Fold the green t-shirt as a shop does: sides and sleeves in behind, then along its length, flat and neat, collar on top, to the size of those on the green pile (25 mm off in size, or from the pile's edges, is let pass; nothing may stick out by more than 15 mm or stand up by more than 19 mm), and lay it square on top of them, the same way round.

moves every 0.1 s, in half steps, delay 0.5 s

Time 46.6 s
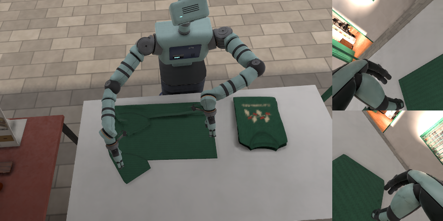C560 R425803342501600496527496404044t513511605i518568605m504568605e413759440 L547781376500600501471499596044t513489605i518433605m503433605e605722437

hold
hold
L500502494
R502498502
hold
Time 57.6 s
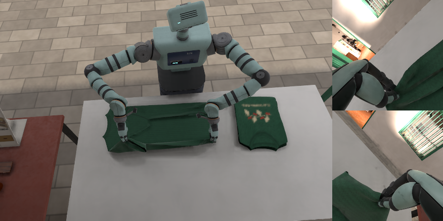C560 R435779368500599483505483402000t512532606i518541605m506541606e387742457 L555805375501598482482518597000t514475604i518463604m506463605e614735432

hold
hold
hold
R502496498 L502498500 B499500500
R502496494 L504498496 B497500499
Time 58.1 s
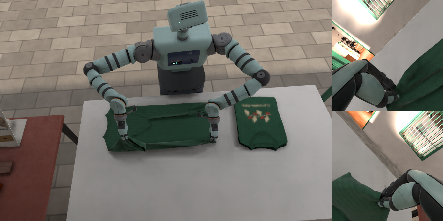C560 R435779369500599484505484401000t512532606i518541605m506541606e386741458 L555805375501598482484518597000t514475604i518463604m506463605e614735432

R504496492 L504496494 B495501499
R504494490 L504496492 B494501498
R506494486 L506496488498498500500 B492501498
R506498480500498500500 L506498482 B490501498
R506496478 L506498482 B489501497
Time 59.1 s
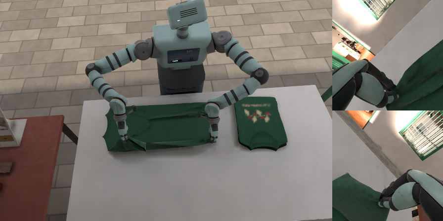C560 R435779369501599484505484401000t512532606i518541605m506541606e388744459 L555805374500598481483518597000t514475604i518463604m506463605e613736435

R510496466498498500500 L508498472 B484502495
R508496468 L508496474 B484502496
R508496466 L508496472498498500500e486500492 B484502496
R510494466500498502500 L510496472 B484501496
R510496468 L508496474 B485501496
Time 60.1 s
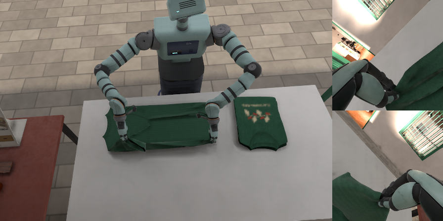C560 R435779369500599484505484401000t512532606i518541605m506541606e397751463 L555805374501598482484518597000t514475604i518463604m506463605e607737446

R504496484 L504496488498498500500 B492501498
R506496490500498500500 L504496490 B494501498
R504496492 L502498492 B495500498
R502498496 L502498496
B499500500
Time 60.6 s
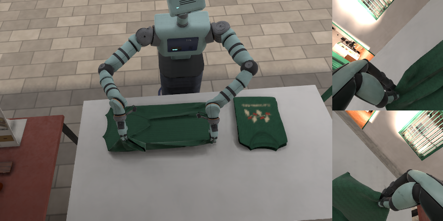C560 R435779369500599484504484401000t512532606i518541605m506541606e403753466 L555805374501598482484518597000t514475604i518463604m506463605e603738450

R502496502
hold
hold
hold
hold
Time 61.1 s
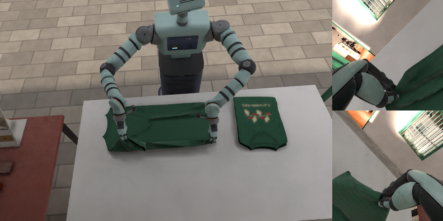C560 R434779369501599484504484401000t512532606i518541605m506541606e405753467 L554805374501598481484518597000t514475604i518463604m506463605e601738453

hold
R502498528496498500500 L502496514496508498500
R503500554494496500500 L502496526494516496500
R501502566494496500500 L502498528494520496500
R499508566494496500500 L502500526494520496500
R499514562494494500500 L500504524492520496500
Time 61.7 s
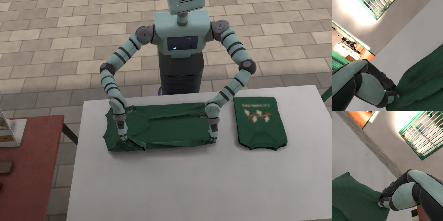C560 R434779369501599484504484401000t512532606i518541605m506541606e405753467 L554805374501598481484519597000t514475604i518463604m506463605e602738453

R499516558494494500500 L500506520492520494500
R499522556494496500500 L500506520494520494500
R499524554494496500500 L500508522494520496500
R499528554494494502500 L502508520494520494500
R501532550494494502500 L500510518494520494500
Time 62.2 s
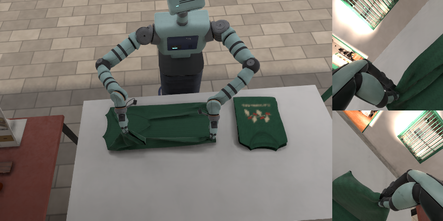C560 R434781381501598479507479403000t512532606i518541605m506541606e396753478 L554805379501597476498524597000t514475604i518463604m506463605e608738455

R499534546496496500500 L500510518492520494500
R499536542496496500500 L500510516492518494500e508504506
R501536540494496502500 L500510514494518492500e506502504
R501536536494496502500 L500508514494520492500e508506506
R500536530494496500500 L500508514494520492500e508508506
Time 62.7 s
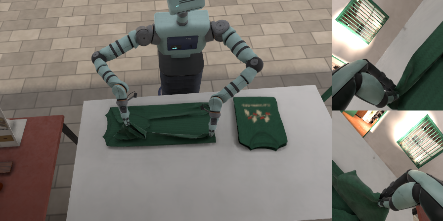C560 R434788396501596472512473405000t512532606i518541605m506541606e388753492 L554807384501595470518530594000t514475604i518463604m506463605e613740458

R500538526494496500500 L502508512492518492500e506508506
R500542524494494502500 L502510510494518492500
R500542518494494502500 L500510508494520492500
R500544512496496502500 L500512506496520492500
R502540508 L502510502500516494500
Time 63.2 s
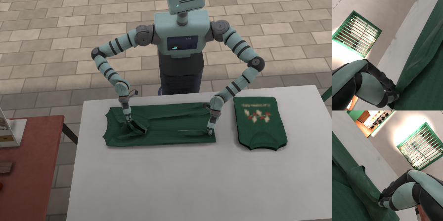C560 R434798407501595467516468407000t512532606i518541605m506541606e385757502 L554811387501593463537534587000t514475604i518463604m506463605e616742460

R502524506500498502500 L502504500500510496500
hold
R500498502500500500500
hold
R502496502
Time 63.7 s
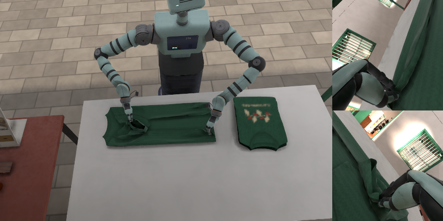C560 R433810412501593463521463409000t512532606i518541605m506541606e386766509 L554814389501591458554535576000t514475604i518463604m506463604e618743462

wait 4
R500494506506500500500 L504494506508500500500i498512494m499506497
R500492510514500500500t502517494i499493497m497498498 L506492510514500500500t500486496i499503498m498499499
R500492510516500502500t501497498i500513502m498511500 L508492510516500502500t499500499i500486502m499484502
R500492510516500502500t500483499i500523501m498520500 L508492508516500502500t499510500i500475502m499476501
R502492512516500500500t501480499i500524500m499523500 L508490508516500500500t499514500i500474501m500474500
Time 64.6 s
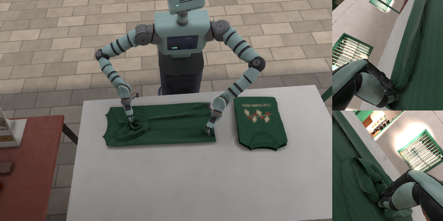C560 R434814412501593463521463409000t512532606i518541605m506541606e387768510 L554815389501591458558534574000t514475604i518463604m506463604e618743462

R500492512516500500500t500481500 L508490510516500500500t499513501i500480499m500484499
R500492512516498502500t500491500 L508492510516500500500t499506500i500491499m501491499
R500492512516498502500t500498500i500502500 L508490508516500500500m501497500
R500490516514500500500 L510484510514500500500
R500490520510500500500 L510476512510500502500
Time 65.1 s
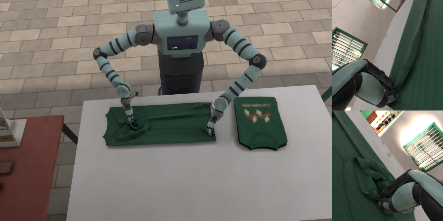C560 R433813414501596473521474406007t513530604i518549606m504549606e385761507 L555814391501595468558526577010t514475604i517453606m503451606e617737460

R500486522508500500500 L510474514510500502500
R500480522510500500500 L512474514510500500500
R500474520510500500500 L510474514510500500500
R500470520508500502500 L510476514510500500500
R500464522508500502500 L510476514510500500500
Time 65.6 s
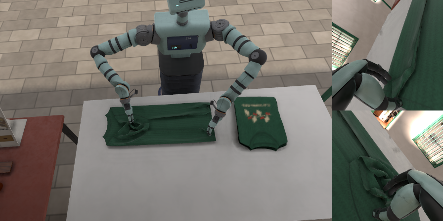C560 R433812418500599487522488403040t513513605i518566606m503566606e384754504 L557812393501598482558514580040t512487604i517435605m504434605e613726459

R500462520510500500500 L510476512508500500500
R502474512 L508482508
R502488506
hold
hold
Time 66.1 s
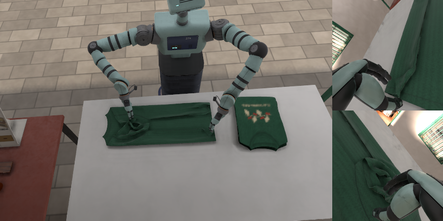C560 R433807423500600496522496403040t513513605i518566606m503566606e383745504 L560806397500600491558508581040t512487604i517435605m504434605e610714460

hold
hold
hold
Le504506500
Le512516500
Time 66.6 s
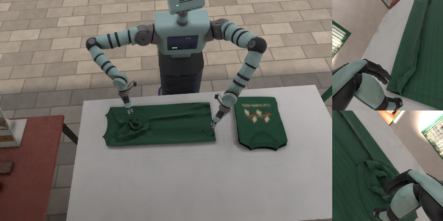C560 R433802426500600500522500402040t513513605i518566606m503566606e383739505 L561803398500600494558505581040t512487604i517435605m504434605e607708460

Le522526502
Le532534508
Le536544507
L500498504e540550511
R500496502 Le540558513
Le538570513
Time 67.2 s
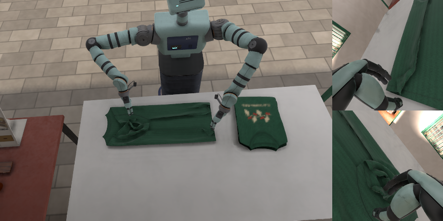C560 R433802426500600500522500402040t513513605i518566606m503566606e383739505 L561803398500600495558504581040t512487604i517435605m504434605e608709461

Le534572516
Le528572516
Le520572514
Le514576514
Le508576514
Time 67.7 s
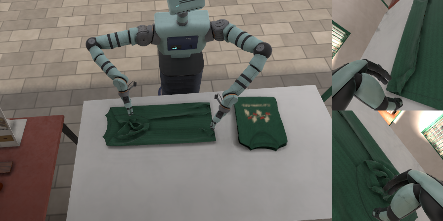C560 R433802426500600500522500402040t513513605i518566606m503566606e383739505 L561803398500600495558504581040t512487604i517435605m504434605e619721464

Le502580514
R504500482504502502500 L496500496502494498500e488560500
R509500454508502502500 L486504486508488498500e472528480
R513502438510502502500 L480506480510484498500
R513504436510502504500 L478508478510484496500
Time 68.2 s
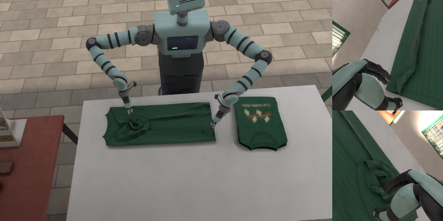C560 R433802426500600500522500402040t513513605i518566606m503566606e383739505 L561803398500600495558504581040t512487604i517435605m504434605e627740468

R513502438510502504500 L480506480510484496500
R515500440510502504500 L480506482512484496500
R517500440510502504500 L480506484512484496500
R515502440508502502500 L482506482510484496500
R509514458504502502500 L488514488506488496500
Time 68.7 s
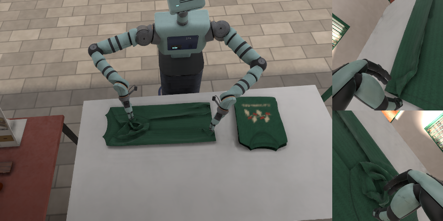C560 R435803417499600506521506402040t513513605i518566606m503566606e385747496 L559804396502600500552499586040t512487604i517435605m504434605e623752467

R504528486 L496522498
R500532502 L502524506
R500528506 L502520506
R500518514500500500500 L504514508
R496506524 L506506514
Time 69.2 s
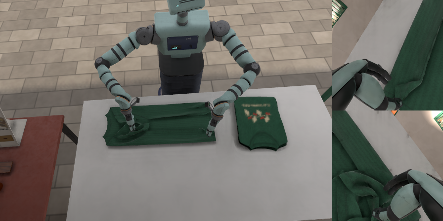C560 R438804400497599516519517403040t513513605i518566606m503566606e396755479 L553807390505599512538487592040t512487604i517435605m504434605e612752459

R496498530 L508500518
R496496534 L508498520
R496498534 L508498520
R496498532 L508500518
R494498532 L508500518
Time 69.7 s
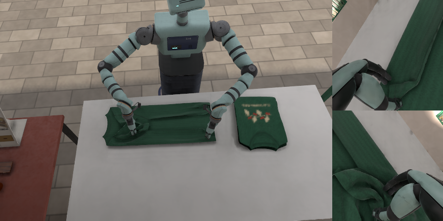C560 R438812399497598517518517403040t513513605i518566606m503566606e398760478 L553814390506599513536486592040t512487604i517435605m504434605e610755459

R494498532 L508500518
R496496532 L508500518
R496498532 L508498518
R496498532 L508498518
R496498532 L506500520
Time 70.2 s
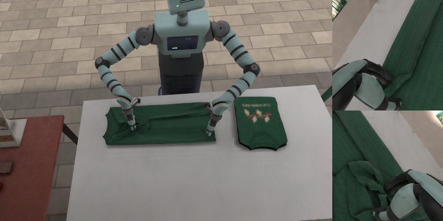C560 R437813407497599517518517403040t513513605i518566606m503566606e393757484 L555814395506599513536486592040t512487604i517435605m504434605e614755462

R496498532 L508500520
R496498532 L508500518
R496496532 L508498518
R496496532 L508498518
R494498532 L508498518
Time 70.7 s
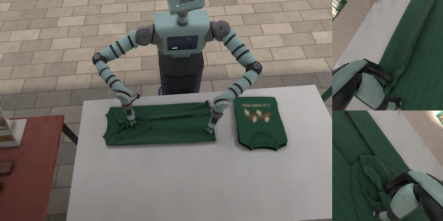C560 R436813416497599517518517403040t513513605i518566606m503566606e389754490 L557815399506599513536486592040t512487604i517434605m504434605e618755464

R496498532 L508498518
R496498532 L508496518
R494498532 L508496518
R494498532 L506498518
R496498532 L508498518
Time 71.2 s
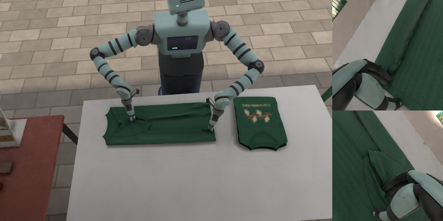C560 R435813424497599517518517403040t513513605i518566606m503566606e386750496 L559815404506599513536486592040t512487604i517434605m504434605e621755467

R496498532 L508496518
R496496532 L508496518
R496484524 L506486516
R500468514 L506468510
R502460510 L506458508
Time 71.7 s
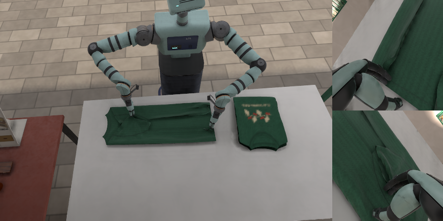C560 R433814432497599517518517403040t513513605i518566606m503566606e384745502 L561815408506599513536486592040t512487604i517434605m504434605e625755469

R502456510 L506458508
R500456508 L504456508
R500456508 L506456508
R500468506 L504470508
L502486504
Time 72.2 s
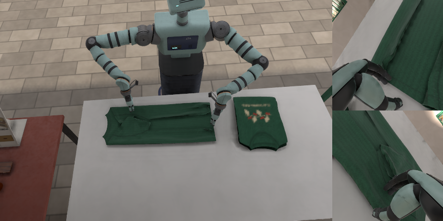C560 R432811439496599517518517403040t513513605i518566606m503566606e382737506 L563812412506599513536486592040t512487604i517434605m504434605e628752472

hold
R500498502
hold
hold
L498496504
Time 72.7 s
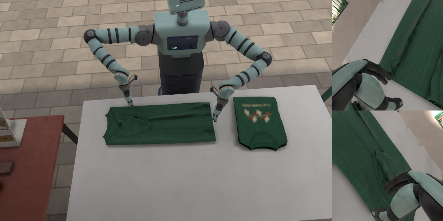C560 R433800441497598517518517403040t513513605i518566606m503566606e383727508 L564802414506599513536486592040t512487604i517434605m504434605e630746473

L494496504 B501501502
L486498504500502500500 B504502505
L480498506500504502500 B506503509
L472500506500504502500 B508504512
L466498510500506500500 B510505514
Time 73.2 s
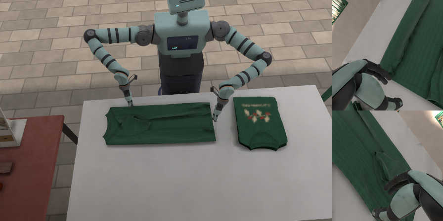C560 R433800441497598517518518403040t513513605i518566606m503566606e383726508 L564802414506599513536486592040t512487604i517434605m504434605e630746473

L462496515500506500500 B511506516
L456498515500508500500 B512506517
L454498517500508500500 B513506518
L452496517500508500500 B513507519
L452496515500508502500 B513507519
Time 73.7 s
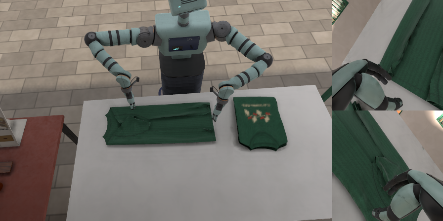C560 R437800435496598517521518404040t513513605i518566606m503566606e385727502 L563802414505599513536486592040t512487604i517434605m504434605e631747471

L456498515500508502500 B513507519
L460498515500506500500 B512506518
L462496515500506500500 B511505516
L466496512500506500500 B509505513
L474496508500504500500 B507504510
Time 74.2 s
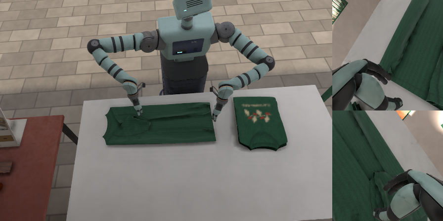C560 R449800424495598517528518406040t513513605i518566606m503566606e392726487 L563802414506599513536486592040t512487604i517434605m504434605e634748467

L482496508 B505502507
L490496506 B503501504
hold
hold
R528492498498490498500t500499500i500501500 L496498514498510502500t500502500i500498500m500498500
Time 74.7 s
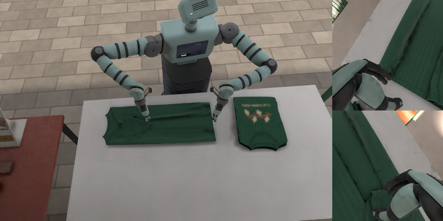C560 R459800414494598517533518407040t513513605i518566606m503566606e399726473 L564802413506599513536485592040t512487604i517434605m504434605e636750463

R554488491498480498500t500497500i500502500m500502500 L494500526498518502500
R564488487498476498500 L494502528498522504500
R566488487498476498500 L494502526498522504500
R566488489498478498500 L492500528498522504500
R564488489498478496500 L492500530498522504500
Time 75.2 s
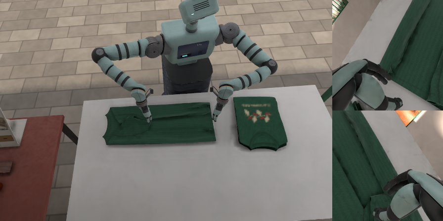C560 R462800412494598516535517408040t513513605i518566606m503566606e401726470 L563802414505599513536486592040t512487604i517434605m504434605e637750462

R564488489498476496500 L492500530498522504500
R562490489498476498500 L492500530498522502500
R562492489498478496500 L492500528498522502500
R564492489498478496500 L492502528498522504500
R564494489498476496500 L490502528498520504500
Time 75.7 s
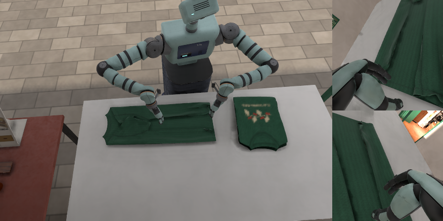C560 R479798408492599513555515418044t513511605i518567606m503568606e404742460 L561803421505599510555489583043t512489604i517433605m504432605e640752466

R562496489496478496500 L490500528498520504500
R562498489496478498500 L492500530498522504500
R562496489498476498500 L492500530498522504500
R562498489498476496500 L492500528498522504500
R562500487498478496500 L492500526498522502500
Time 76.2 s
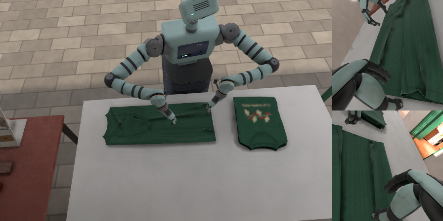C560 R496796404492599511572513432045t513511605i518567606m503568606e414752447 L559804428504600507571493570043t512489604i517433605m504432605e642754469

R562502487498478496500 L494500518498522502500
R562504489498478496500 L498498508498522504500
R562506489496478496500 L500498502500522504500
R562506489496478496500 L500498502498522504500
R562506489498476498500 L500498502498522504500
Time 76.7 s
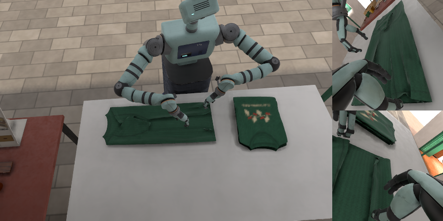C560 R513796400493599507586510450045t513511605i518568606m503568606e427759437 L556804436501600504584497554043t512489604i517433605m504432605e644755472

R562508489498476498500 L500496502498520504500
R562510489496478496500 L500496502498520502500
R560510489496478496500e566520491 L500498502498522502500
R560510489498478496500 L500498502498522504500
R560510489498478496500 L500496502498522504500
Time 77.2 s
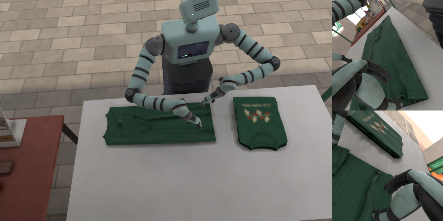C560 R531799396494600504595507469045t513511605i518568606m503568606e443764430 L556805437499600502594500535043t512489604i517433605m504432605e645755473

R562510489496478496500 L500496502496522502500
R556510489496480496500 L498498504498520502500
R534506494498488498500 L498498502500512502500
hold
R498496502498500498500
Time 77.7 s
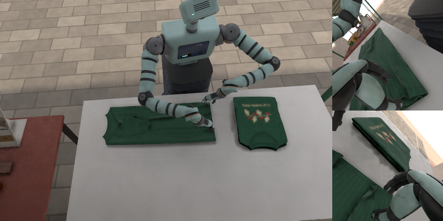C560 R548802392496600502600504491045t513511605i518568606m503568606e461767426 L556805437496600501599504515043t512489604i517433605m504432605e645755472

hold
hold
L500498502
R498496500
L498498502
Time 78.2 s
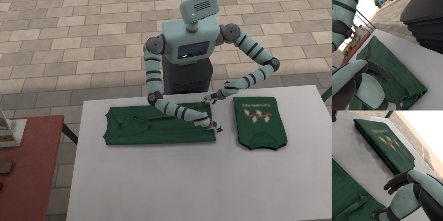C560 R558805390497600500600503503045t513511605i518568606m503568606e474767425 L556805437494600500600506503043t512489604i517433605m504432605e644756472

L498498502
hold
R498498502
hold
R500504502 L500504502
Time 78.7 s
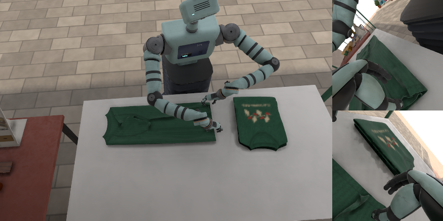C560 R558805390498600500600502503045t513511605i518568606m503568606e474768425 L556805437495600500600505503043t512489604i517433605m504432605e644756472

R502518500 L500518502
R504528500 L502526500
R506530500 L502528500
R506530500500500502500 L502530502
R506528500 L502530502
R504520500 L502522502
R500508500
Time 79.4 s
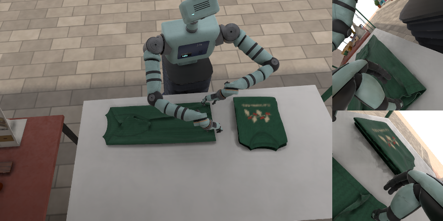C560 R558807389498600500600502503045t513511605i518568606m503568606e474769425 L556807437495600500600505503043t512489604i517433605m504432605e644758472

hold
hold
hold
hold
hold
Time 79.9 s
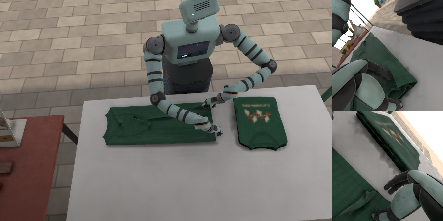C560 R560815389497600500600503503045t513511605i518568606m503568606e478772427 L557815437494600500600506503043t512489604i517433605m504432605e643763474

L496496500
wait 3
R498498502 L500498502
R498500502 L500500502
R498502502 L498502502
R498504502 L498502502
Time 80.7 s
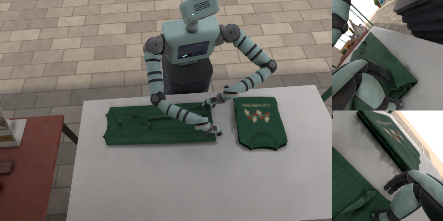C560 R560816389497600500600503503045t513511605i518568606m503568606e478772427 L557815436495600500600505503043t512489604i517433605m504432605e643763474

R498504504 L498502502
R498504504 L498502502
R498504502 L498502502
R498504502 L498502502
R498504502 L498502502
R498506502 L498502502
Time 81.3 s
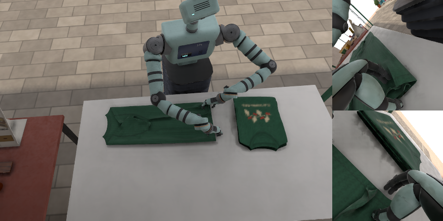C560 R559817389497600500600503503045t513511605i518568606m503568606e478772427 L557816436495600500600505503043t512489604i517433605m504432605e643763474

hold
R498504502 L498502500
hold
Rt501501500 Li500499500
Ri500501499 L500498500498500498500m499499501
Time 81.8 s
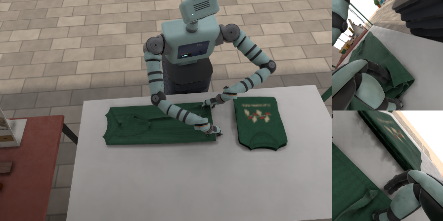C560 R560818389497600500600503503045t512510604i518568606m503568606e478773428 L557818437495600500600505503043t512489604i517433605m504432605e643764474

Rm501501500 Li500499501
hold
Lm500499501
Rt501502500i500499500m500500499 Lt500499500m500500501
R496502500t501506500i500495501m500495500 L498500502t500495501i500505500m500505500
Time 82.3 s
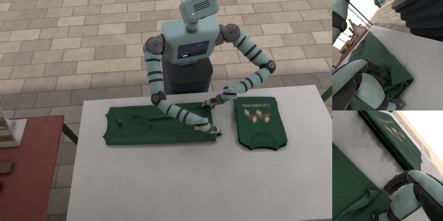C560 R560818389497600500600503503045t512510604i518567606m503568605e479773428 L557818437495600500600505503043t512489604i517433605m504433605e643765474

R494502500 L496500502m500506500
R492502502t500505500i500495500 L494500500t500495500i500506499
R492504502t500505500i500494500m500495500 L494500500t500495500i500507500m500506500
R494504502t500504500i500494500m500495500 L494500500t500495500i500506500m500506500
R494502502t500504500m500495500 L496502500i500505500m500506500
R494504500t500504500i500494500m500495500 L496502502t500496500i500507500m500506500
R492504500t501504500i500494500m500495500 L496502502t500495500i500507500m500506500
